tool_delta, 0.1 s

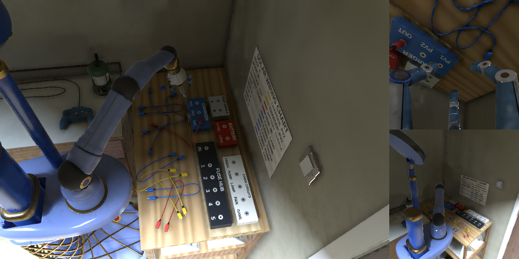R -9 1185 1033, 25 97 5, -27 2 96, 65, tips 0 -41 147, 35 20 146, -35 20 146. Base. Camera 2098, 3 83 56, 100 -4 0

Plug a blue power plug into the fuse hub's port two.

R505513503498492470501t500500500i499500500m500501500 B500500500
